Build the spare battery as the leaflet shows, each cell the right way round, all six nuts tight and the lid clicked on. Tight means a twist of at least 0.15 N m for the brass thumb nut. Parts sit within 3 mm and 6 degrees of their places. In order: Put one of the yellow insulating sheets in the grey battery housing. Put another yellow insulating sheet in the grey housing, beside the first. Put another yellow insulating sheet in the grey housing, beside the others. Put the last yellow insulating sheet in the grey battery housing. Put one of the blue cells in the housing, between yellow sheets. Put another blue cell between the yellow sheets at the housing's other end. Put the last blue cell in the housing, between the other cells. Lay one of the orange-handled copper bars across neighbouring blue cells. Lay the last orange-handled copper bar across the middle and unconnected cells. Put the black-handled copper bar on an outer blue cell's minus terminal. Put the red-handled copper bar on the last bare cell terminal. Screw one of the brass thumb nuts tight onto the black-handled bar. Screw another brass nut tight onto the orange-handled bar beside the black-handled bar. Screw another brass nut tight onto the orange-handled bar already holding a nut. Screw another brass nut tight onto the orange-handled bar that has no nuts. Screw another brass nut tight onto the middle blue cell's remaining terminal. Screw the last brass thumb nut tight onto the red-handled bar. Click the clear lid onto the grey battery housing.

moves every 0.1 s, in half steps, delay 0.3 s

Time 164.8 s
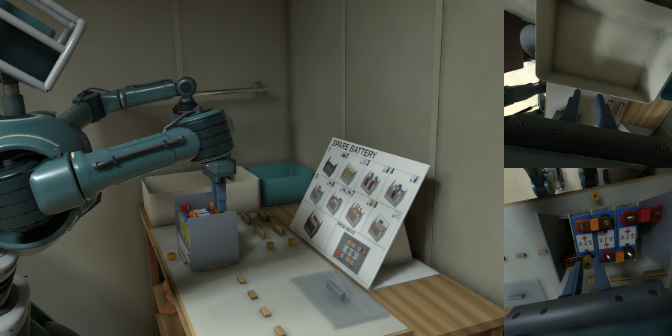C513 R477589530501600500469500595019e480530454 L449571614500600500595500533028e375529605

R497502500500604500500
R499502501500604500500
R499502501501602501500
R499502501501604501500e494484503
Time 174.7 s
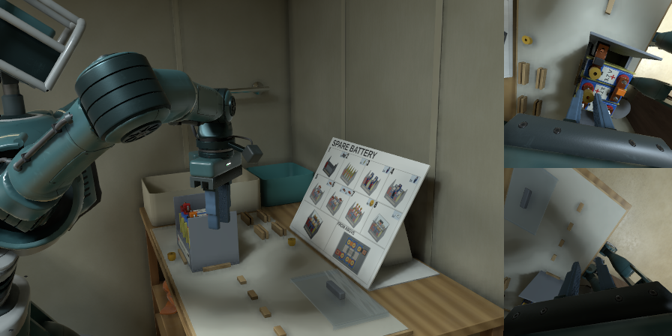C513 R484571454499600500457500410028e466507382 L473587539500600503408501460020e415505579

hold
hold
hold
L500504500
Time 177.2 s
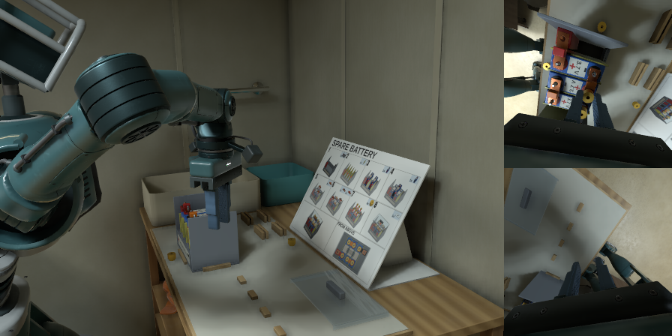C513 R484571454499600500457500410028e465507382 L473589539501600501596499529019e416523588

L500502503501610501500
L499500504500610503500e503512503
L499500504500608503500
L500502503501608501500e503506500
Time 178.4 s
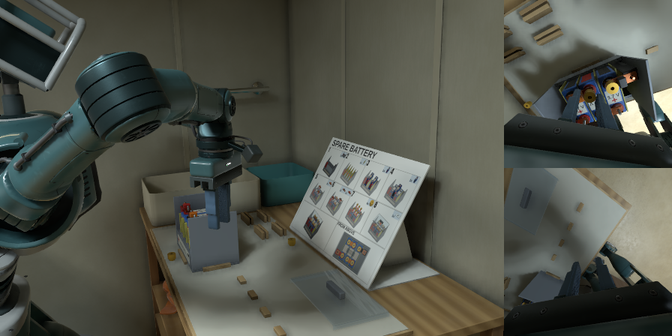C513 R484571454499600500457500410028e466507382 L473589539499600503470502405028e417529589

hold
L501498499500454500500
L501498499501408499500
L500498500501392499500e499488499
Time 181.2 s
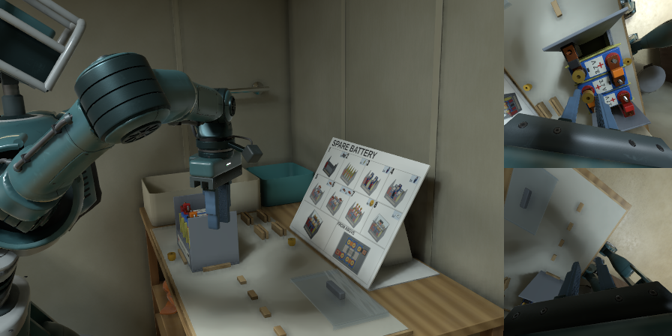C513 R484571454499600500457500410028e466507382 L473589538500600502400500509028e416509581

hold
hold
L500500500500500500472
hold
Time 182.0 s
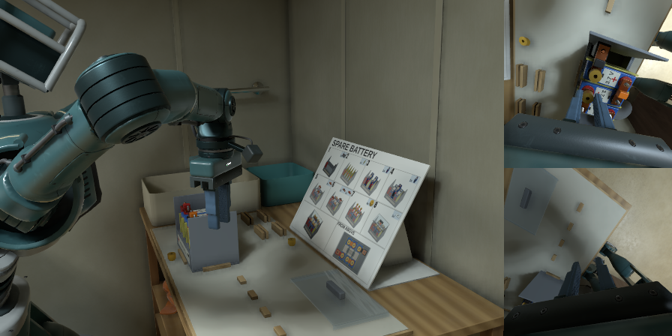C513 R484571454499600500457500410028e465507382 L473589539500600502408501461020e416506578

L500500500500546500500
L499500501500594500500e500520517
L499500501500610500500
L501500501500608500500e500522514
L501500501500608500500
L501500501500610500500e501520513
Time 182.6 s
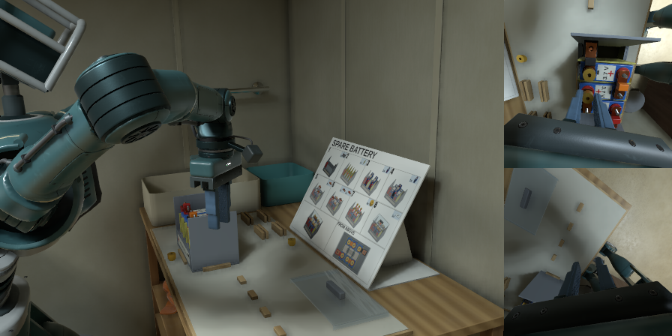C513 R484571454499600500457500410028e466507382 L473589539501600502400500505020e416510581

L501500501500610500500
L503500503500608500500e501520510
L503500503500608500500
L501500501500610500500e501516507
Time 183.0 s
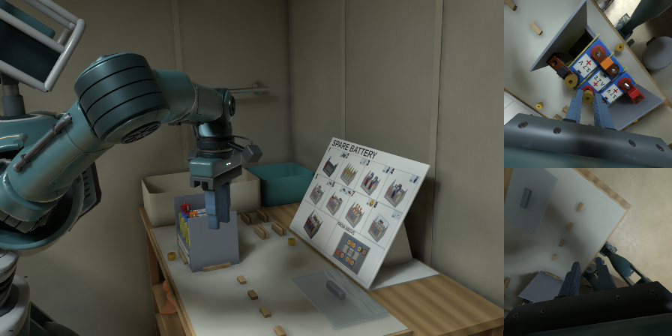C513 R484571454499600500457500410028e466507382 L473589539500600502437498578020e416514584

L503500500499608499500
L503500500499610499500e500514506
L503500500500610500500
L503500500500608500500
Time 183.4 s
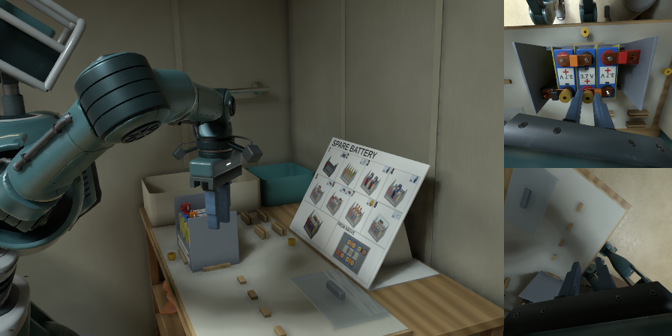C513 R484571454499600500457500410028e466507382 L472589539500600502515498599020e416519586

L503500500500610500500e500514506
L500500500499608499500
L500500500500608500500e500512506
L500500500499610501500
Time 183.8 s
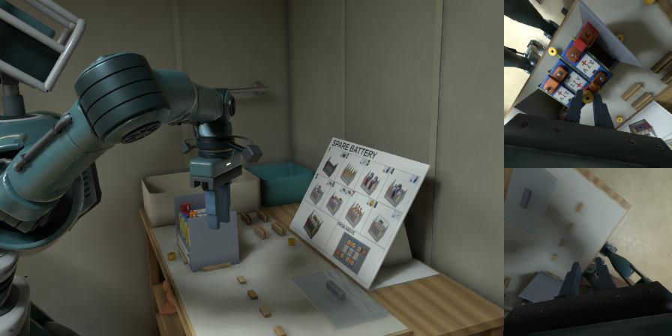C513 R484571454499600500457500410028e465507382 L473589539500600503583499555020e417522587

L499500499499610501500e501508501
L499500499500610500500
L497500500501610501500
L497500500501610501500e500508503
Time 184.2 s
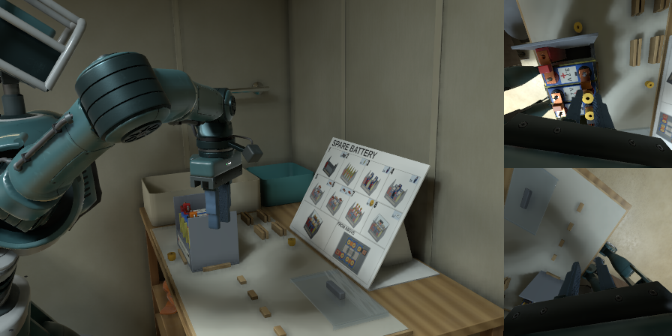C513 R484571454499600500457500410028e466507382 L473589539500600502597500475020e417525588

L497502500499608501500
L496502501500608503500
L496502501501610501500e500510503
L496502504501602501514
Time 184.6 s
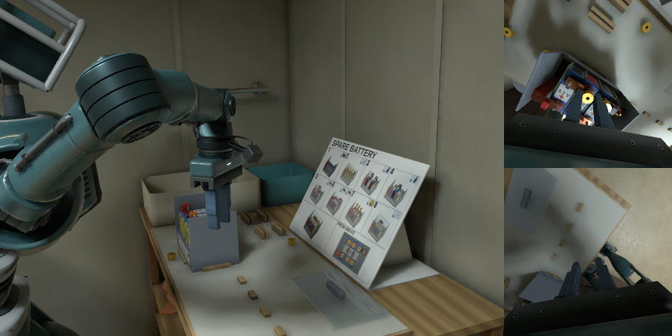C513 R484571454499600500457500410028e465507382 L473589539501600502555501416020e417527589

L496502504501562501508
hold
hold
L500500500500500500500
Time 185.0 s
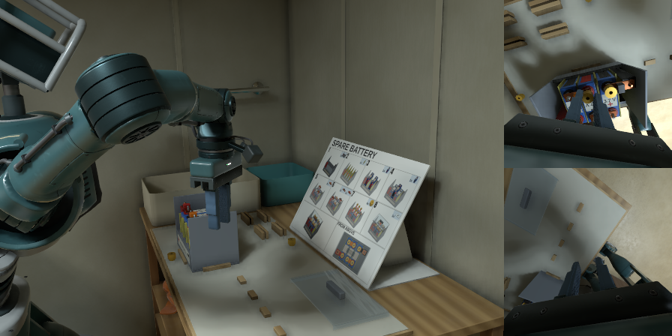C513 R484571454499600500457500410028e465507382 L473589539501600502477502403022e417529589

hold
hold
L500498500500454500500e500490497
L501498499500408500500
L500500497500392500500
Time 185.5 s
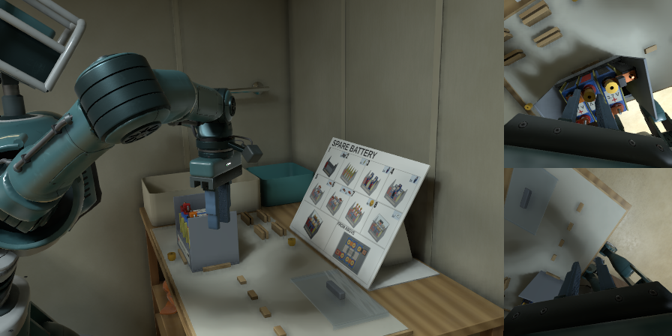C513 R484571454499600500457500410028e465507382 L473589539501600502468502405028e417530590

L499500499500392500500e500488497
L500500500500390500500
L500500500500390500500e499484496
L501502499500392500500
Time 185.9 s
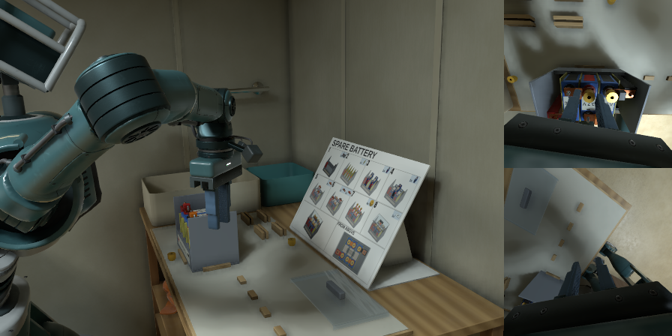C513 R484571454499600500457500410028e465507382 L473589539500600502523502403028e417528589

L501500499500392500500
L500500500500390500500e499484496
L500500500500390500500
L500498497500392500500
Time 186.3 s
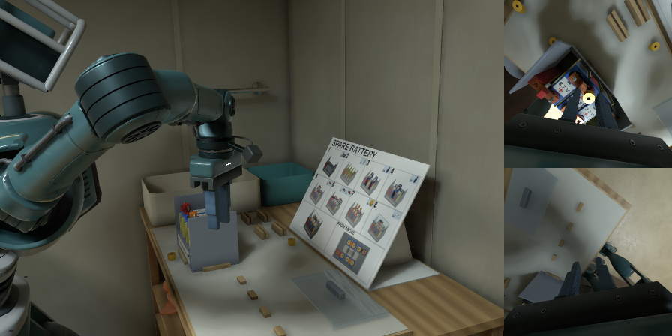C513 R484571454499600500457500410028e465507382 L473589539500600502592501460028e417525588

L500500500500392500500
L500500500500392500500e499480493
L500500500500390500500
L499500499500390500500
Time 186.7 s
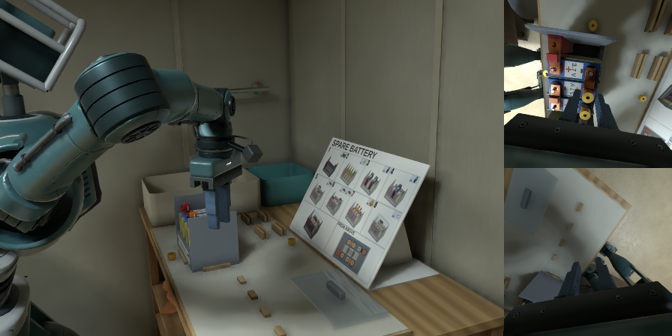C513 R484571454499600500457500410028e465507382 L473589539500600502595499532028e417523588

L500500500500392500500
L501500499500392500500e502480490
L501500499500390500500
L501498499500390500500
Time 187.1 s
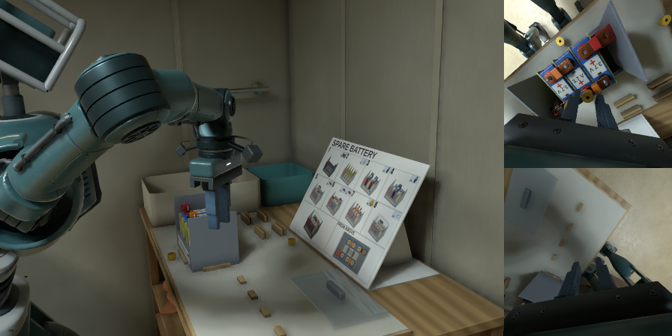C513 R484571454499600500457500410028e465507382 L473589539501600502530498595028e416519586

R500500500 L500500500500392500500e499480490
L499500499500392500500
L499500499500392500500
L500500500500392500500e499478487
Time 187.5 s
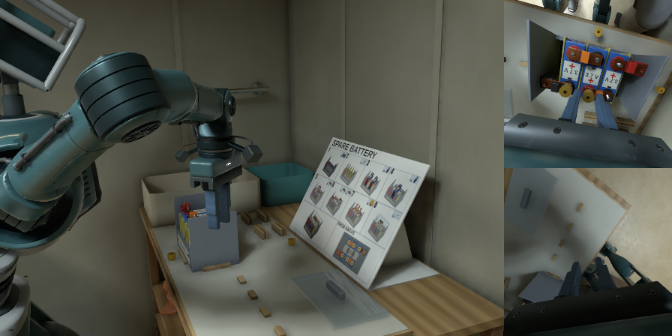C513 R484571454499600500457500410028e466507382 L473589539500600502449498586028e416514584

L500500500500392500500
L500498497499392499500e499476484
L501500499500398500500
L500500500500438500500
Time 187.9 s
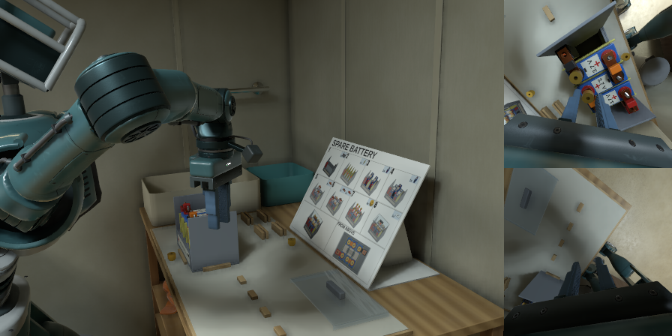C513 R484571454499600500457500410028e465507382 L473589539500600502402500521028e416510581

L500500500500480500500
hold
L500500500500500500472
hold
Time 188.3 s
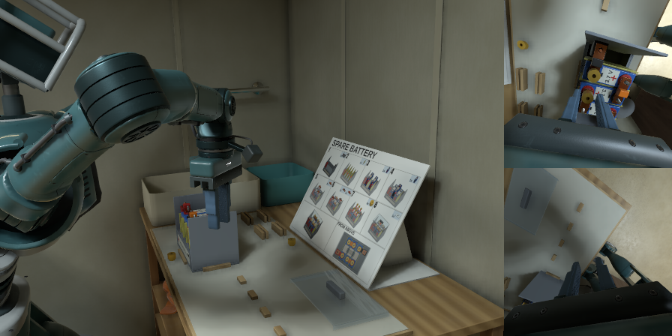C513 R484571454499600500457500410028e465507382 L473589539500600502407501463028e416507579

hold
hold
hold
hold
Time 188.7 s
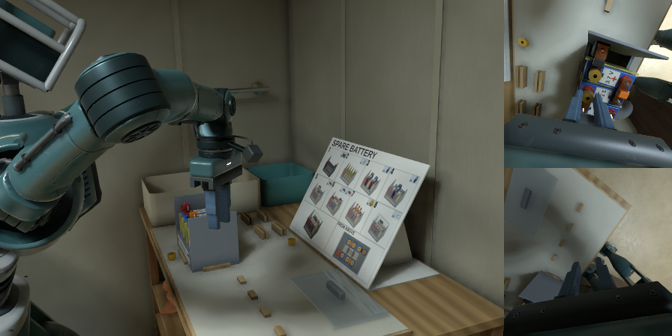C513 R484571454499600500457500410028e465507382 L473589539500600502407501463020e416507579

L500500500500546500500
L500500500500594500500e501518513
L500500500500608500500
L500500500500608500500e500520514
L501500501500608500500
L501500501500608500500e500520511
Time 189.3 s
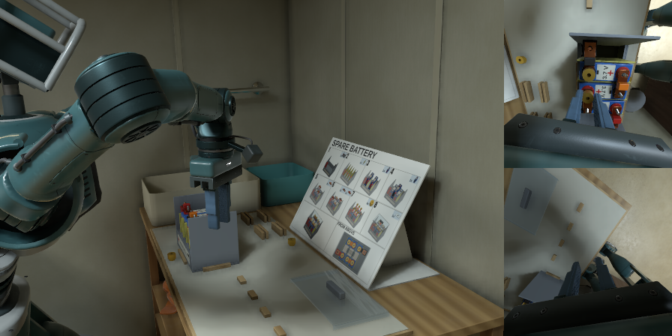C513 R484571454499600500457500410028e466507382 L473589539500600502400500507020e416510582

L501500501500608500500
L501500501500610500500e500518508
L501500501500610500500
L501500501500608500500e500516508
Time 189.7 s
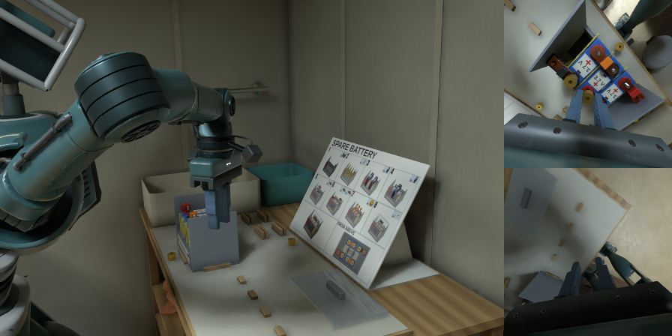C513 R484571454499600500457500410028e465507382 L473589539500600502438498578020e416515584

L501500501500610500500
L503500500500610500500e501516507
L503500500500610500500
L503500500500610500500e500512506
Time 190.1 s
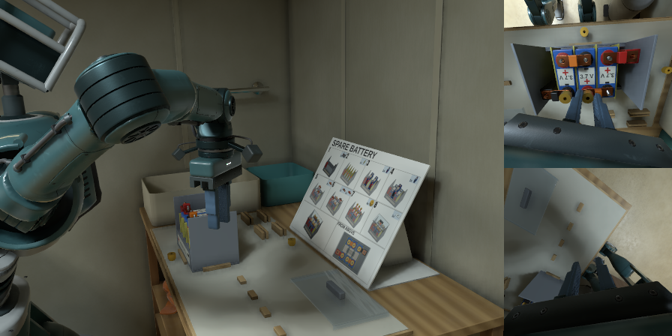C513 R484571454499600500457500410028e465507382 L472589539500600502517498599020e417519586

L501500501499608501500
L500500500499608501500e500514506
L500500500499608501500
L500500500499610501500e500510503
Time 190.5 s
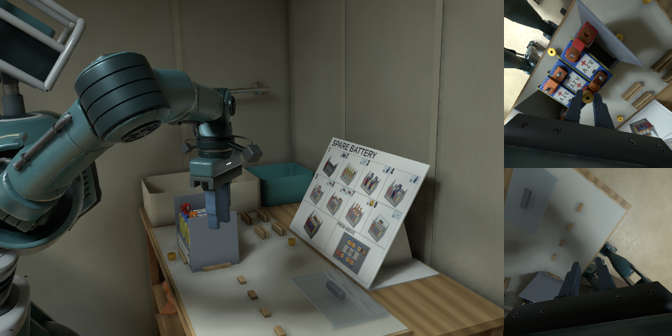C513 R484571454499600500457500410028e466507382 L473589539500600503579498562020e417521587

L499500499499610501500
L499500499500608500500
L497500500500610500500e500510503
L497500500500610503500
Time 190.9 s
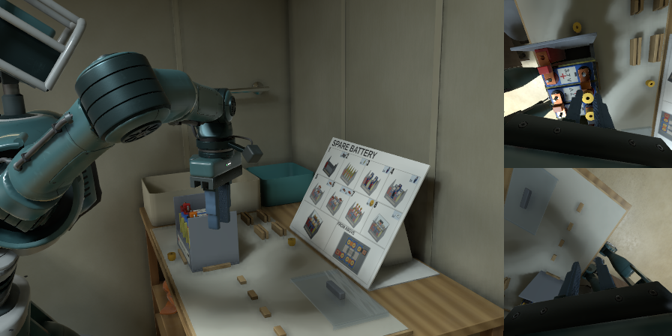C513 R484571454499600500457500410028e465507382 L473589539501600502596500473020e417525588

L497502500500610503500
L496502501501610501500e500508503
L496502501501610501500
L496502504501602501514
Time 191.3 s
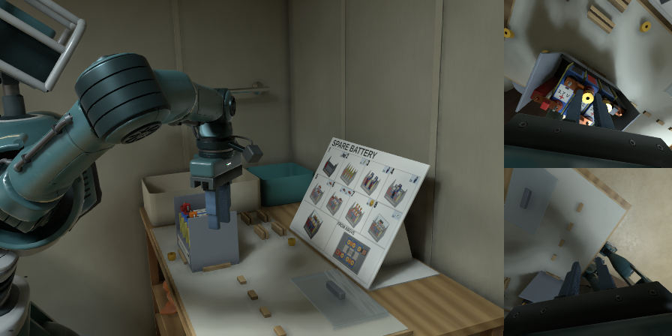C513 R484571454499600500457500410028e465507382 L473589539501600502545502411020e417528589

L496502504500564503508
hold
hold
hold
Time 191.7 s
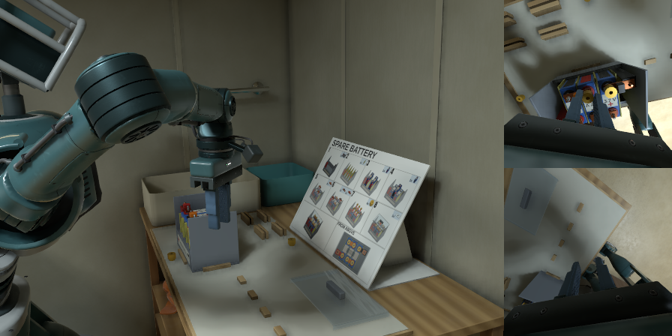C513 R484571454499600500457500410028e465507382 L473589539501600502476502403022e417530589

hold
L500498500501454499500e499488499
L500498500501408499500
L500498500500392500500e500488497
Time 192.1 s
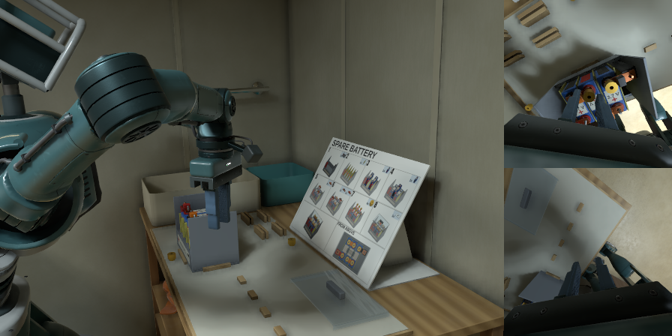C513 R484571454499600500457500410028e465507382 L473589539500600502467502406028e417530590

L500500500500392500500
L500500497500392500500e499484496
L500500497500392500500
L501498499501392499500
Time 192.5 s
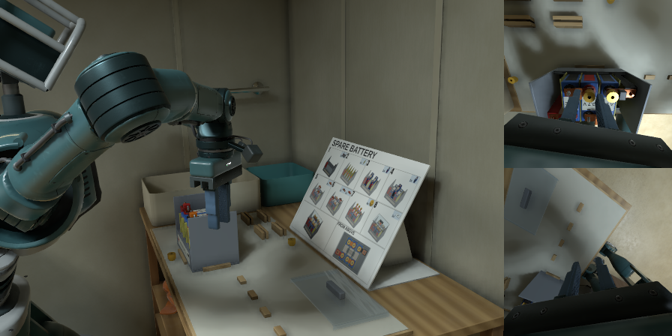C513 R484571454499600500457500410028e466507382 L473589539500600502522502402028e417528589

L500500500501392499500e500490497
L500500500500390500500
L500500500500390500500e499486496
L500500500500392500500
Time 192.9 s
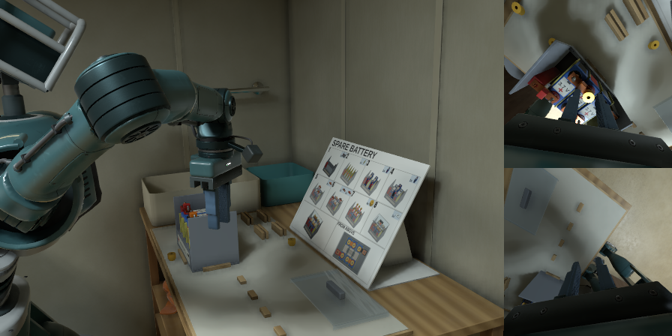C513 R484571454499600500457500410028e465507382 L473589539500600503591501459028e417525588

L500498497500392500500e499484496
L500500500500392500500
L500500500500392500500e499486496
L500502500500390500500
